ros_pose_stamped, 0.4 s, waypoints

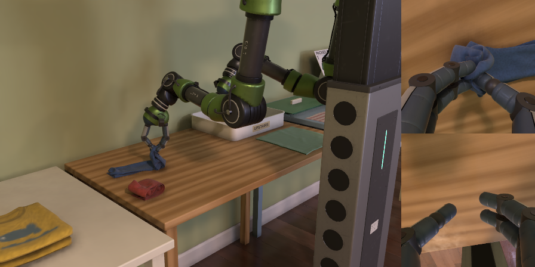R 431 -28 162, 0 0 -100, -13 -99 0, 27, tips 0 -22 146, 12 21 146, -12 21 146. L 523 242 83, 1 1 -100, 49 87 1, 0, tips 0 14 144, 12 0 145, -12 -1 146. Base. Camera -612 1091 589, 69 -65 -31, -69 -73 -1
right_pose: {position: {x: 0.4307, y: -0.0278, z: 0.1622}, orientation: {x: 0.998, y: -0.064, z: 0.000, w: 0.000}}
right_gripper: {position: 0.0267}
right_thumb: {thumb_x: 0.0000, thumb_y: -0.0225, thumb_z: 0.1456}
right_index: {index_x: 0.0115, index_y: 0.0214, index_z: 0.1464}
right_middle: {middle_x: -0.0115, middle_y: 0.0213, middle_z: 0.1464}
left_pose: {position: {x: 0.5227, y: 0.2423, z: 0.0833}, orientation: {x: 0.253, y: 0.967, z: 0.005, w: 0.006}}
left_gripper: {position: 0.0000}
left_thumb: {thumb_x: 0.0000, thumb_y: 0.0140, thumb_z: 0.1439}
left_index: {index_x: 0.0115, index_y: 0.0000, index_z: 0.1447}
left_middle: {middle_x: -0.0115, middle_y: -0.0008, middle_z: 0.1460}
base: {forward: 0.0000, left: 0.0000, turn_left: 0.000}

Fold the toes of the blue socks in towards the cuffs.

right_pose: {position: {x: 0.4308, y: -0.0278, z: 0.1620}, orientation: {x: 0.998, y: -0.064, z: 0.000, w: 0.000}}
right_gripper: {position: 0.0271}
right_thumb: {thumb_x: 0.0000, thumb_y: -0.0224, thumb_z: 0.1456}
right_index: {index_x: 0.0115, index_y: 0.0214, index_z: 0.1463}
right_middle: {middle_x: -0.0115, middle_y: 0.0214, middle_z: 0.1464}
left_pose: {position: {x: 0.5612, y: 0.2805, z: 0.0483}, orientation: {x: 0.115, y: 0.993, z: 0.000, w: -0.001}}
left_thumb: {thumb_x: 0.0000, thumb_y: -0.0074, thumb_z: 0.1332}
left_index: {index_x: 0.0115, index_y: 0.0151, index_z: 0.1365}
left_middle: {middle_x: -0.0115, middle_y: 0.0177, middle_z: 0.1353}
base: {forward: -0.0001, left: -0.0001, turn_left: 0.000}
